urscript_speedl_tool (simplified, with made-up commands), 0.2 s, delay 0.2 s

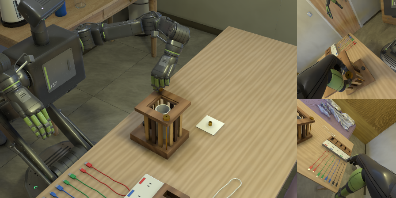R -377 821 879, 0 100 0, 80 0 -60, 96, tips 15 -12 123, 21 106 124, 4 106 125, -13 107 122, -28 104 102. L 19 914 1174, 0 100 1, 61 -1 79, 11, tips 14 -28 124, 16 -64 125, 7 -44 69, -10 -40 61, -21 -40 55. Base. Camera 1128, -2 64 77, 100 3 0

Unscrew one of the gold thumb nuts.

right: speedl(in_tool([0.000, 0.000, 0.000, 0.00, 0.00, 0.00]), a=5)
right: rq_move(0)
right: set_thumb([0.000, 0.000, 0.000])
right: set_index([0.000, 0.000, 0.000])
right: set_middle([0.000, 0.000, 0.000])
right: set_ring([0.000, 0.000, 0.000])
right: set_little([0.000, 0.000, 0.000])
left: speedl(in_tool([-0.003, 0.004, -0.001, 0.00, -0.02, -1.84]), a=5)
left: rq_move(255)
left: set_thumb([0.005, -0.020, -0.009])
left: set_index([0.004, 0.018, -0.010])
left: set_middle([0.000, 0.000, -0.009])
left: set_ring([0.000, -0.005, -0.007])
left: set_little([-0.001, -0.005, -0.006])
set_base([0.000, 0.000, 0.00])
